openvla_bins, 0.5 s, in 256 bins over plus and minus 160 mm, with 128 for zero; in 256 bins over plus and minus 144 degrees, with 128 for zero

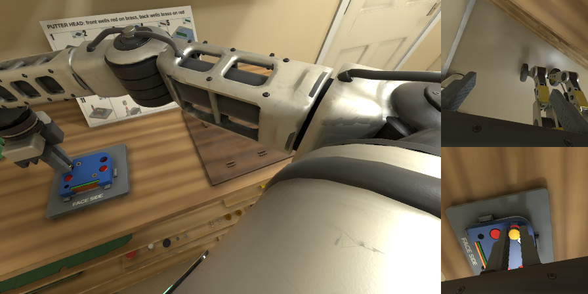R -385 42 445, 0 63 77, -38 -72 58, 16. L -434 219 85, 0 63 78, 77 -50 40, 110. Base. Head -44 51. Camera 428, 0 -63 -78

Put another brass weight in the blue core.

128 131 133 128 128 128 1 128 128 128 128 128 128 255 128 128 128 128 128
